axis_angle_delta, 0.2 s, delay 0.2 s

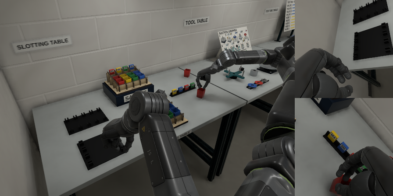R 491 -280 99, 0 0 -100, 100 0 0, 10, tips 15 34 125, 24 59 126, 6 59 125, -10 40 66, -22 39 59. L 410 426 202, 0 0 -100, -98 -21 0, 10, tips 15 -34 125, 24 -59 125, 6 -59 126, -10 -40 66, -21 -39 60. Base. Camera 79 675 634, 57 -63 -53, -75 -66 -1

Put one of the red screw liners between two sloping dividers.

right position: 0.0 -4.0 -1.4; rotation: 0.04 -0.05 1.00 1.9; gripper: 1.0; thumb: 0.0 0.0 0.0; index: 0.0 -0.1 0.0; middle: 0.0 0.0 0.0; ring: 0.0 0.0 0.0; little: 0.0 0.0 0.0
left position: 0.0 -0.1 0.1; rotation: 0.55 -0.84 -0.04 0.1; gripper: 0.9; thumb: 0.0 0.0 0.0; index: 0.0 0.0 0.0; middle: 0.0 0.0 0.0; ring: 0.0 0.0 0.0; little: 0.0 0.0 0.0
base: 0.0 0.0 0.0
